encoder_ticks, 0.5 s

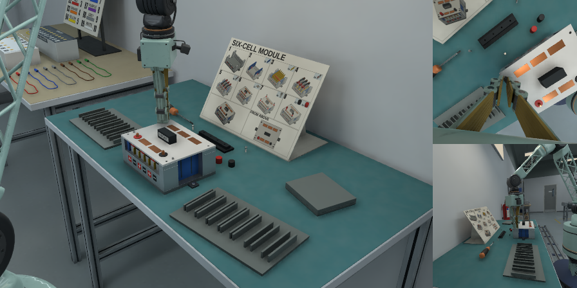R joints 58 29 103 0 48 73, 413 -621 114, 0 0 -100, -75 66 0, 11. Torso joints 10. Camera -680 3 668, 71 -53 -46, -60 -80 0
2711,2375,3226,2046,2593,2881,11,10

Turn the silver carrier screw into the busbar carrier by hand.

2731,2371,3234,2048,2586,2856,11,10
